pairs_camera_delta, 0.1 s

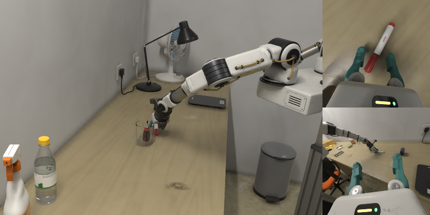R 482 -213 1783, -93 13 -35, -37 -38 85, 72. L -22 90 1639, -24 56 79, 95 -4 32, 48. Camera 691, 8 -93 -35

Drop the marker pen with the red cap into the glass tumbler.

R: position x=+1 y=+0 z=+0 rotation rx=+0.0 ry=+0.0 rz=+0.1 | L: position x=-1 y=+10 z=+5 rotation rx=-0.1 ry=-0.2 rz=+0.2
